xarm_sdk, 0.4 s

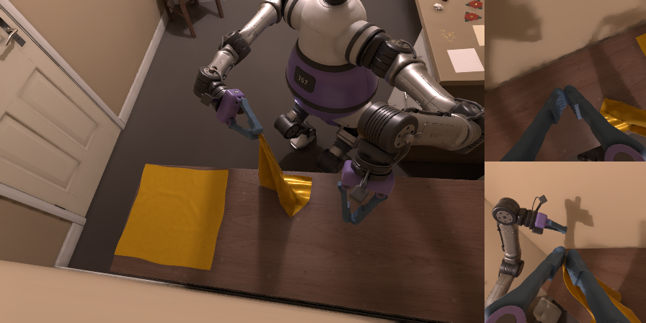R 577 250 1161, -1 100 -8, 61 -6 -79, 1. L 544 531 1110, 44 26 -86, 58 -81 5, 0. Camera 754 577 1688, -17 -47 -87, -79 60 -17
right.set_servo_cartesian([577.2, 250.1, 1161.4, -96.1, -37.1, 4.1])
right.set_gripper_position(10)
left.set_servo_cartesian([543.7, 531.2, 1110.4, 176.4, -30.6, 37.1])
left.set_gripper_position(0)

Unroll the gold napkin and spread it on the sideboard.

right.set_servo_cartesian([577.2, 250.2, 1161.5, -96.1, -37.2, 4.1])
right.set_gripper_position(0)
left.set_servo_cartesian([543.7, 531.3, 1110.4, 176.4, -30.6, 37.1])
